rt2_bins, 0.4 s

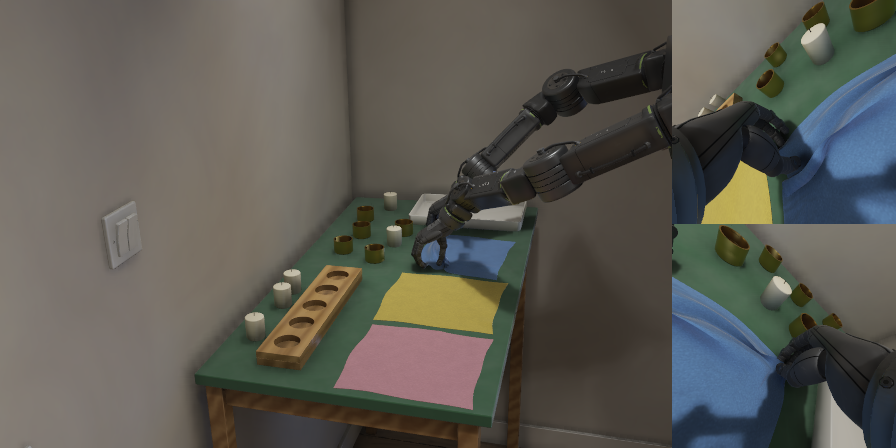R 635 -213 12, 0 0 -100, 100 1 0, 0, tips 14 43 101, 19 53 105, 3 50 104, -11 49 102, -23 51 92. L 622 -23 12, -2 0 -100, -99 -14 2, 30, tips 13 -19 104, 18 -67 105, 3 -56 105, -11 -54 102, -24 -57 92. Base. Camera 264 1646 749, 32 -88 -35, -95 -32 -5

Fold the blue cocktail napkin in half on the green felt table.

0 128 128 128 128 128 128 255 128 128 128 128 128 128 128 128 128 128 128 128 128 128 128 128 128 128 128 128 128 222 128 125 128 128 125 128 128 133 128 128 134 128 128 133 128 128 128 128
